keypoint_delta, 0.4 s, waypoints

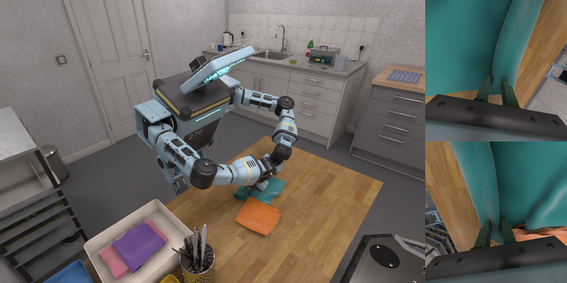R 144 865 864, -33 91 23, 75 40 -53, 21. L 242 868 995, -37 89 26, -73 -45 51, 23. Base. Camera 1651, -2 54 84, 100 4 0

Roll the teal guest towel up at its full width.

R478491516539525473551508465 L478488515539529472557511460 B500500500
